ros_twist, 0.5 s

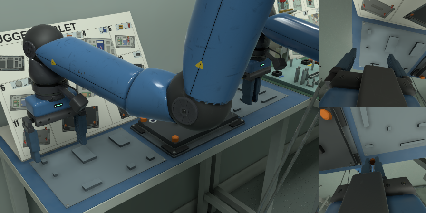R 364 -184 55, 0 -1 -100, -1 -100 1, 15. L 457 349 67, 0 0 -100, -1 -100 0, 94. Base. Camera -173 591 487, 69 -57 -45, -64 -77 0

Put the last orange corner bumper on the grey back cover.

right_twist: {linear: {x: -0.004, y: 0.132, z: -0.002}, angular: {x: 0.00, y: 0.00, z: 0.00}}
right_gripper: {position: 0.000}
left_twist: {linear: {x: 0.000, y: 0.000, z: 0.000}, angular: {x: 0.00, y: 0.00, z: 0.00}}
left_gripper: {position: 0.094}
cmd_vel: {linear: {x: 0.000, y: 0.000}, angular: {z: 0.000}}
